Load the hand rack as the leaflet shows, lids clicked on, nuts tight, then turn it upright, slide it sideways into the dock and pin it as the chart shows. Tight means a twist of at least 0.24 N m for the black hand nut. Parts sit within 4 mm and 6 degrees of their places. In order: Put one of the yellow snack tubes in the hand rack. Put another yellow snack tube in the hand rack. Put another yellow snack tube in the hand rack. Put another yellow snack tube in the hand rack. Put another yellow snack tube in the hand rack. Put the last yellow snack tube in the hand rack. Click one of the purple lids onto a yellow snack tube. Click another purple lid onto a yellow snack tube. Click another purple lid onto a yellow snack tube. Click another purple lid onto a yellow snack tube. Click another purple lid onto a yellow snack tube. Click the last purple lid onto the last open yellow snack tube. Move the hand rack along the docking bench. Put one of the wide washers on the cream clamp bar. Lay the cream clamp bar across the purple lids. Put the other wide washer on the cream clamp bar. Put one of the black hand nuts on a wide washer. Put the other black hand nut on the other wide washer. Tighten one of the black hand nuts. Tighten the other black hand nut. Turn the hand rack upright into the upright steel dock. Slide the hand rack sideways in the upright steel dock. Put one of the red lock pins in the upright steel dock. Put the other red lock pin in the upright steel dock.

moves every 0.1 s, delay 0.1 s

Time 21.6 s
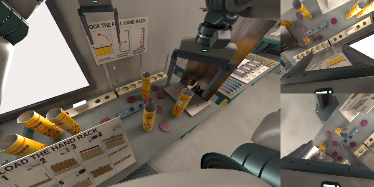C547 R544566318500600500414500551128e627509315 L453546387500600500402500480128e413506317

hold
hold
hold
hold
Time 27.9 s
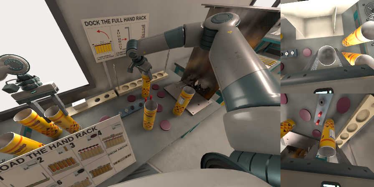C547 R514607392534588533430501571062e570524350 L396608310517594470413500450062e338539258

R502471499
R503453501
R507445504
R519449516500497501500e516476489
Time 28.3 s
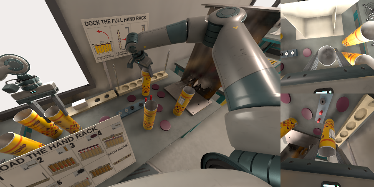C547 R514598393534588533430500571062e571521348 L396608310517594470413500450062e338539258

R534461529500494500500
R549478542500491500500
R558490550500490500500 L502499500500500501500
R562498553501489500500
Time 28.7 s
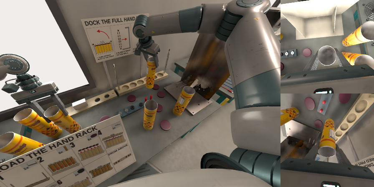C547 R525585402531589534425501566062e579514345 L396608310518594470413501450062e338539258

R562500554501489500500
R562500554501489500500
R562500554501489500500
R560501556501488500500e521515497
